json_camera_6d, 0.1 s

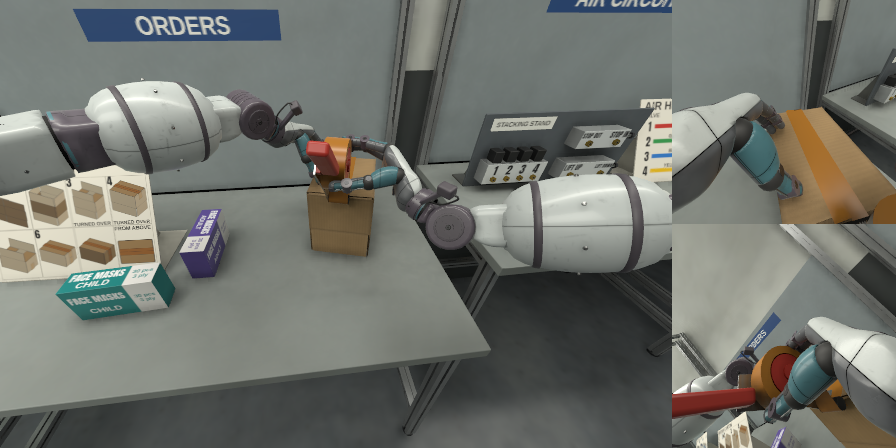R 15 -129 553, -98 -11 14, 16 -85 51, 102, tips 22 -6 154, 29 117 156, 6 117 155. L -41 -164 747, 50 68 53, -12 66 -74, 101, tips 22 3 153, 30 -118 155, 6 -119 154. Base. Head 0 38. Camera 562, 0 -79 -61
{"right": {"position": [0.015, -0.129, 0.553], "rotation": [-0.064, -0.520, -0.852, 0.164, -0.847, 0.505], "gripper": 0.102, "thumb": [0.022, -0.006, 0.154], "index": [0.029, 0.117, 0.156], "middle": [0.006, 0.117, 0.155]}, "left": {"position": [-0.041, -0.164, 0.747], "rotation": [0.855, -0.311, -0.414, -0.115, 0.665, -0.738], "gripper": 0.101, "thumb": [0.022, 0.003, 0.153], "index": [0.030, -0.118, 0.155], "middle": [0.006, -0.119, 0.154]}, "base": [0.000, 0.000, 0.000], "head": [-0.002, 0.663]}

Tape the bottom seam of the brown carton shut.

{"right": {"position": [0.016, -0.126, 0.559], "rotation": [-0.066, -0.510, -0.858, 0.166, -0.853, 0.494], "gripper": 0.087, "thumb": [0.017, 0.021, 0.156], "index": [0.029, 0.101, 0.157], "middle": [0.007, 0.107, 0.155]}, "left": {"position": [-0.040, -0.159, 0.751], "rotation": [0.856, -0.314, -0.411, -0.116, 0.658, -0.744], "gripper": 0.100, "thumb": [0.020, 0.002, 0.153], "index": [0.030, -0.118, 0.155], "middle": [0.005, -0.117, 0.155]}, "base": [0.000, 0.000, 0.000], "head": [0.000, 0.663]}
